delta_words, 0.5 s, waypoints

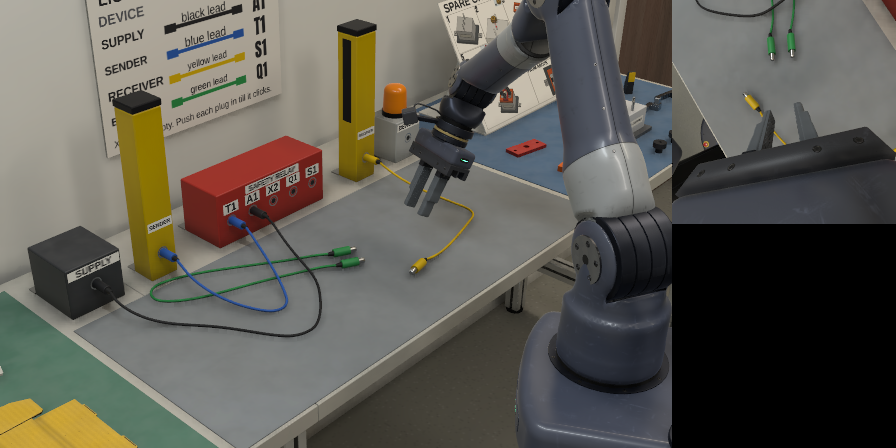R 136 777 1456, -40 89 -22, -50 0 87, 31. Base. Camera 1660, 0 49 87, 100 1 0

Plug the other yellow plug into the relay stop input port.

R down 39 near 76 ccw 26 B500500500
